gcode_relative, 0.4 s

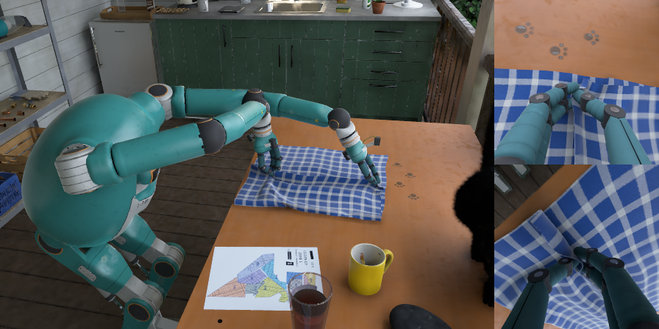R 490 215 23, 17 0 -98, 52 85 9, 0, tips 0 -3 145, 12 4 147, -12 4 147. L 826 213 26, 53 -11 -84, -3 -99 11, 0, tips 0 3 145, 12 -4 148, -12 -1 146. Camera 736 -1013 783, -22 83 -50, 97 24 -4

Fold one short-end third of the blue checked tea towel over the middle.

T1 G91 G1 X3.3 Y6.3 Z3.0 A2.3 B-0.1 C1.2 S0.0
T1 M100 (thumb) 0.0 -37.7 19.9
T1 M100 (index) 0.0 32.5 14.3
T1 M100 (middle) 0.0 32.9 14.6
T2 G91 G1 X-0.2 Y6.1 Z1.2 A3.0 B0.2 C1.1 S0.0
T2 M100 (thumb) 0.0 38.5 20.2
T2 M100 (index) 0.0 -33.6 14.8
T2 M100 (middle) 0.0 -31.9 13.5
